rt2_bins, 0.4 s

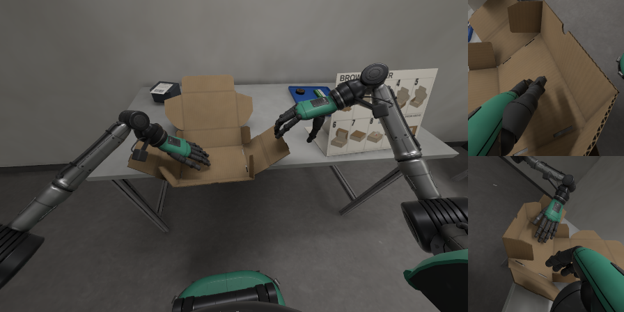R 492 -260 943, 3 17 -98, 14 97 17, 94, tips 15 -6 124, 21 102 125, 4 103 125, -13 102 121, -28 102 103. L 510 124 816, 0 17 -98, -12 98 17, 25, tips 55 -104 74, 27 -143 97, 2 -144 111, -17 -144 98, -40 -122 85. Base. Head -8 40. Camera 145 -13 1271, 66 -10 -75, -13 -99 2

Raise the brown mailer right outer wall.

0 169 175 122 124 124 156 112 128 141 128 128 115 128 128 116 128 128 115 128 129 121 131 128 128 128 128 128 128 198 128 128 128 128 128 128 129 125 126 128 128 128 128 128 128 128 128 128 128 128
